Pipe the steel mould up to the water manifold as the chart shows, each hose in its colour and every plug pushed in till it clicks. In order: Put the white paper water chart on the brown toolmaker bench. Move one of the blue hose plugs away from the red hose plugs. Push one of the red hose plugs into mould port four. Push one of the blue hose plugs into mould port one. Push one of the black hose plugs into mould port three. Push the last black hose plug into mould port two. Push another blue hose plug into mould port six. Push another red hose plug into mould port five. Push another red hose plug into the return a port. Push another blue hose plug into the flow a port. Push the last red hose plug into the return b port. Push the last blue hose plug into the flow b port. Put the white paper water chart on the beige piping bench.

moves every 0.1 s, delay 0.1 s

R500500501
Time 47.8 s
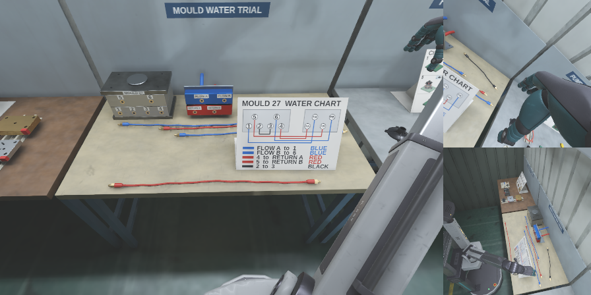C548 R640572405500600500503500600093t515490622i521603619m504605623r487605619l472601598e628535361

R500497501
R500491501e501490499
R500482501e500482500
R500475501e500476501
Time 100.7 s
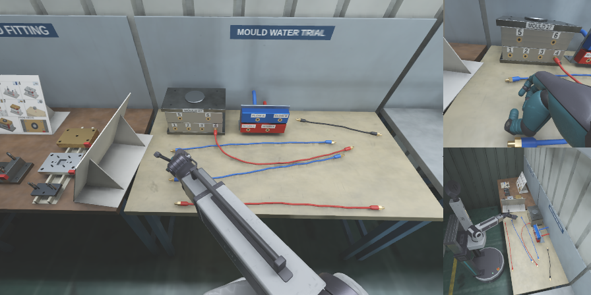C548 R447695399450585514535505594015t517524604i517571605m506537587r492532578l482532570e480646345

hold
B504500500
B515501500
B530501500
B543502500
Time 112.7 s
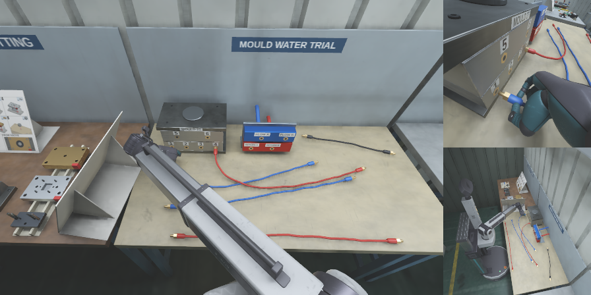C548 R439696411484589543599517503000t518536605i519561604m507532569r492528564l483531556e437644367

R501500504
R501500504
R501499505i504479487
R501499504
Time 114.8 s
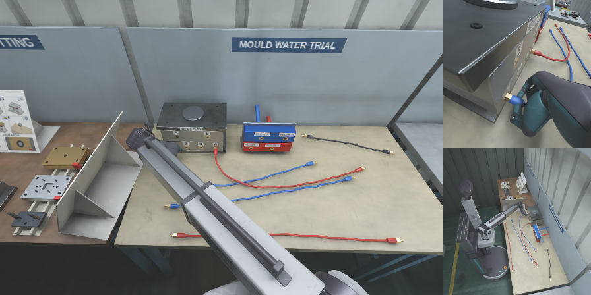C548 R440696418483589542598517502000t515536604i519561603m507532569r492528564l483531556e437644374

R500500500
R501500498
R501499498
Rt504522482i505479485
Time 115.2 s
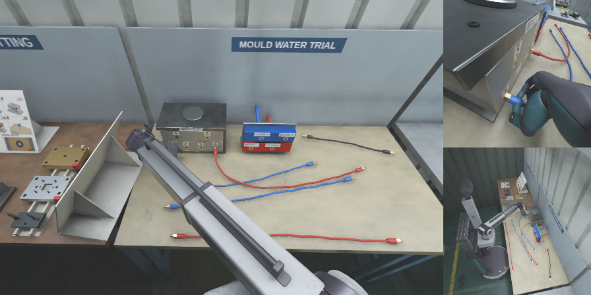C548 R440696416483589542598517503000t517536605i519560603m507532569r492528564l483531556e437644372

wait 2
Rt502513492i502489493r500500499
Rt500499500i500500499r500500501l501500500
Ri500501500r499500500l499500500
Rt500499500r500500499l499500500
R500500500t500499499r500500499l501500500
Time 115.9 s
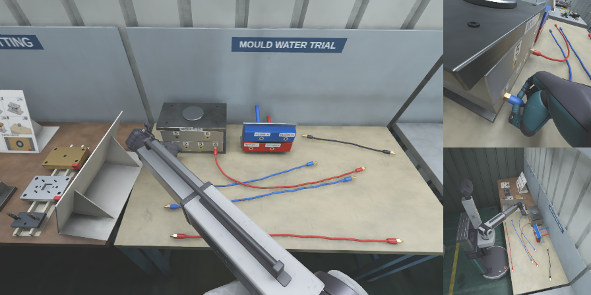C548 R440695416483589542598517503000t517534605i518563604m507532569r492528565l483531556e437643372

Rt500499499i500501500l501500500
Rt500495500i499504500m500500501r500500501l501500501
Rt500491500i498509501m500501508r500501505l500500506
Ri498510501m500502509r500501505l500501510
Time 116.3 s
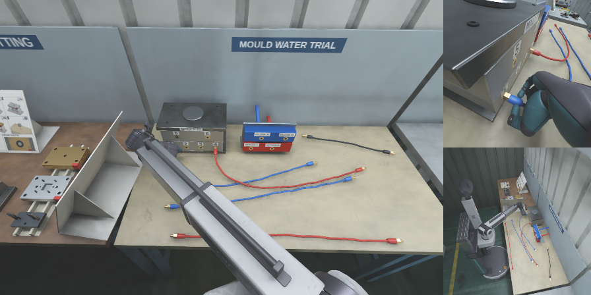C548 R439696416483589542598517503006t517529605i518567604m507533572r492529566l483531558e437644372

Rt500495499i499505501m500502511l500500506
Ri500500501m500503508r499502505l500500506
Rm499502507r499502505l500500505
R504496499i500499500m499501503
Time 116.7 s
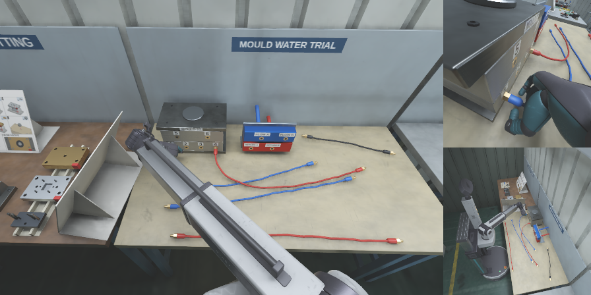C548 R439696416483589542598517503015t517524604i517572606m507536584r492531574l482531566e437644372

R508490496500499500500m500501502r500501503
R520482493500498500500m500501502r500500502l500501502
R535472491500497499500l500501502
R548466491501496499500r500500501l500501502
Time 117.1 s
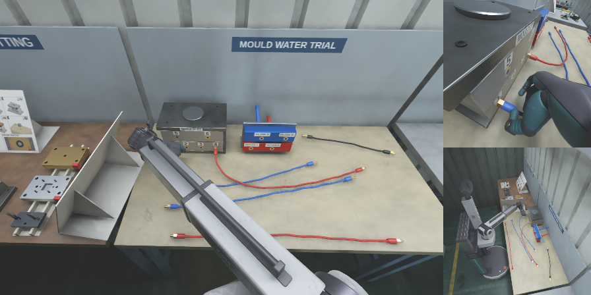C548 R447688413483589542598517505015t517524604i517572605m506536586r492531577l482531569e445637368

R555466493501495500500l500501502
R557468495500495500500
R558470496500495499500
R558471497501494499500
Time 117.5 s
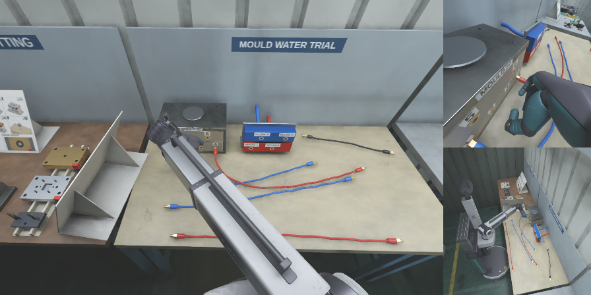C548 R470675410479589541598517513015t517524604i517572605m506536587r492532578l482532570e468626362

R559472498501494499500
R560473499501494498500
R561474500501494498500
R561476501500493499500
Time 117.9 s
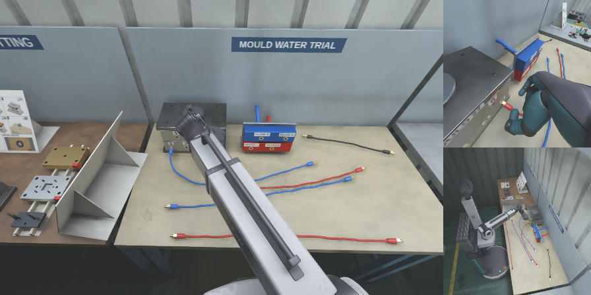C548 R495663409477589540596515522015t517524604i517572605m506536587r492532578l482532570e491617357

R562478502501492499500
R563480503501492499500
R563481504501492499500
R563484505501491499500
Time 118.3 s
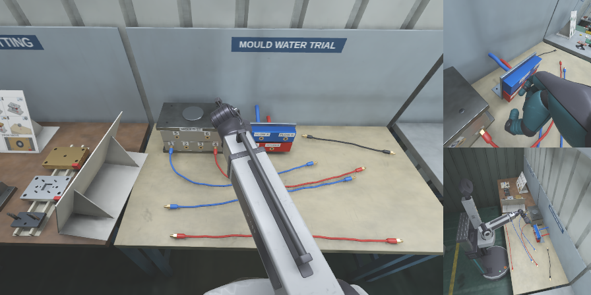C548 R520654410473589537593514534015t517524604i517572605m506536587r492532578l482532570e515610355

R564486506501490499500
R565490508502490499500
R566493510502489498500
R565498512502488498500
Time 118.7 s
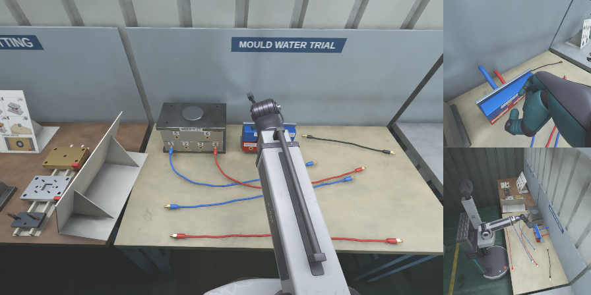C548 R547650413468589533587513548015t517524604i517572605m506536587r492532578l482532570e541607355

R564503515502487499500
R563509518502486499500
R561515520502485499500
R559521522502484499500
